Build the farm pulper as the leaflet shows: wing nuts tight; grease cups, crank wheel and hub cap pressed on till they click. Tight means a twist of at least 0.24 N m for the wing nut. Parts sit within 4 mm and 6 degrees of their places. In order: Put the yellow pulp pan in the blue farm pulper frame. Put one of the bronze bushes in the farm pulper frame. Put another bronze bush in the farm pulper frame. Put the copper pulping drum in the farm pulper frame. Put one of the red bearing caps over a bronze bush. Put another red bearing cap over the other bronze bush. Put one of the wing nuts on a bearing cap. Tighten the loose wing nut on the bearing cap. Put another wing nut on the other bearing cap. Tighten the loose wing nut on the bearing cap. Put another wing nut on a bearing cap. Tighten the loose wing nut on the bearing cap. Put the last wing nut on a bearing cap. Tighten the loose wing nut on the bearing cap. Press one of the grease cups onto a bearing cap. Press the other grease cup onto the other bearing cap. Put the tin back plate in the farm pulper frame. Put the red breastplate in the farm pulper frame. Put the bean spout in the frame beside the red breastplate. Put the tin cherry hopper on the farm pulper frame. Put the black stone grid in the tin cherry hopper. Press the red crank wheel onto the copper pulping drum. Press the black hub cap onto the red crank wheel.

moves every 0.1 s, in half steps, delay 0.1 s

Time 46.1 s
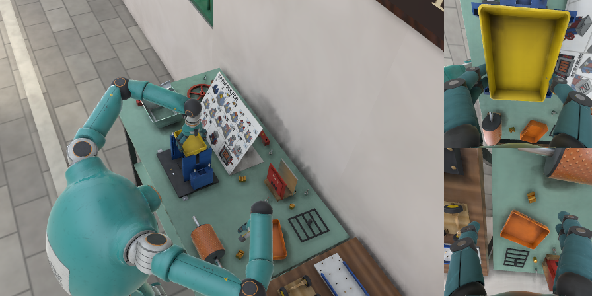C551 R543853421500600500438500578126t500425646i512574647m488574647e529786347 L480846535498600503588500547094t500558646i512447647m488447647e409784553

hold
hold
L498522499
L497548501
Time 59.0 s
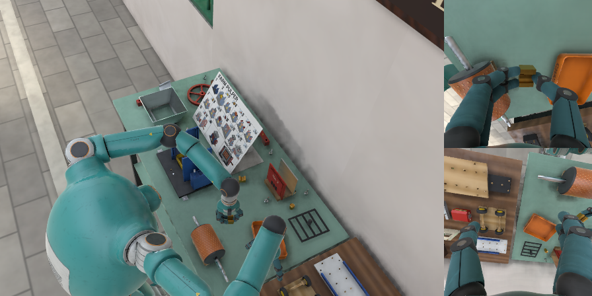C551 R547825391500600501438500578126t500425646i512574647m488574647e508769327 L518868456500600500599500514018t500531648i512497643m488496643e461792501

L479490552503440503500
L478490549503440503500
L477492551503440503500
L476492553505440504500
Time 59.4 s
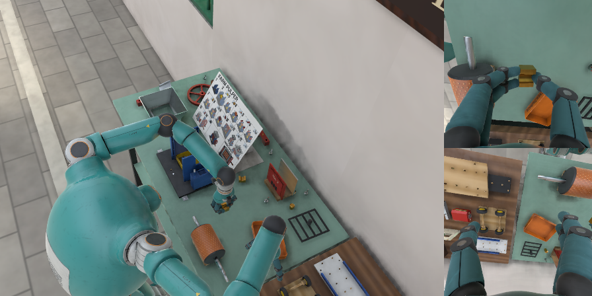C551 R547825391500600501438500578126t500425646i512574647m488574647e508769327 L513866467498600502583501555018t500531648i512497643m488496643e457788510

L474492552505440502500
L475488550505440502500
L475488550505440502500
L473490551505440502500e475474531
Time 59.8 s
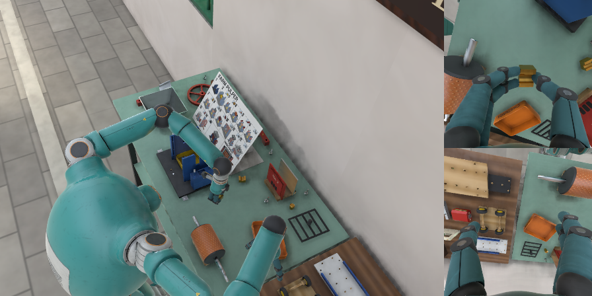C551 R547825391500600501438500578126t500425646i512574647m488574647e508769327 L508864478495600503551500586018t500531648i512497643m488496643e453784518

L474490554506442501500
L472488558506440501500
L469488559506440501500
L468490562508440501500
